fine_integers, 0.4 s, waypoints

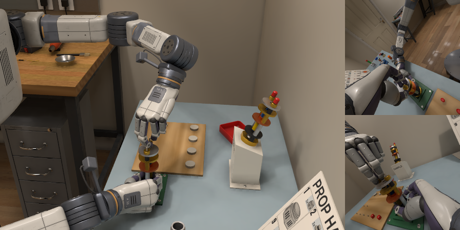R 539 -107 864, 5 93 -36, 99 -1 12, 8, tips 22 30 124, 17 63 125, 6 43 72, -10 40 65, -21 39 58. L 541 -80 965, 0 -1 -100, 45 90 -1, 13, tips 15 -33 124, 24 -61 126, 6 -61 125, -10 -43 56, -22 -42 51. Base. Camera 677 -840 1475, -9 86 -50, 99 11 1
53922,-10676,86419,-14436,-15530,-11258,781,2178,3029,12385,1703,6282,12494,581,4339,7214,-1014,4005,6450,-2114,3889,5815,54096,-8007,96511,-7182,-30563,127,1335,1505,-3264,12391,2398,-6115,12558,614,-6083,12539,-1018,-4264,5564,-2187,-4182,5098,0,0,0

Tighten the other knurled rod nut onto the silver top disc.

53853,-10637,85091,-14577,-15555,-10959,830,1482,2960,12393,1498,6338,12510,624,4339,7186,-1025,4020,6426,-2099,3933,5764,54117,-8075,96438,4541,-31076,290,1365,1512,-3322,12384,2396,-6213,12556,613,-6098,12538,-1018,-4064,5764,-2118,-4094,5128,-7,2,0
